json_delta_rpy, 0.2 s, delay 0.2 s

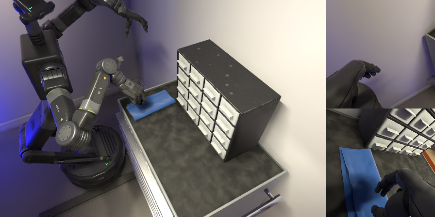R 342 -420 59, -1 2 -100, 76 -65 -2, 26, tips 15 27 124, 24 67 126, 6 68 125, -10 40 65, -21 39 59. L 500 -62 201, 0 0 -100, -100 0 0, 96, tips 15 12 123, 21 -106 124, 4 -106 125, -13 -107 122, -28 -104 102. Camera 162 -1134 796, 27 62 -74, 90 -44 -4

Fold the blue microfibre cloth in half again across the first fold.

{"right": {"position": {"x": -1.4, "y": 1.7, "z": 0.6}, "rotation": {"roll": 0.2, "pitch": 0.3, "yaw": -8.2}, "grip": 0.28}}
